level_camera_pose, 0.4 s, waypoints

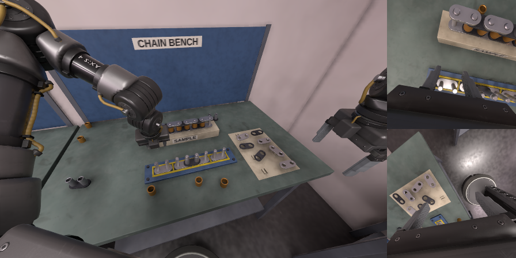R 406 302 238, 0 100 0, -3 0 -100, 110. L -154 412 371, -9 93 36, 97 0 25, 51. Base. Camera 533, 0 66 75, 100 0 0
R602575309500600500497500400110 L461603343491593536597500525051 B500500500

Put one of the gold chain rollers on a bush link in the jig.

R601575309500600500497500400110 L432601351489592538596500527051
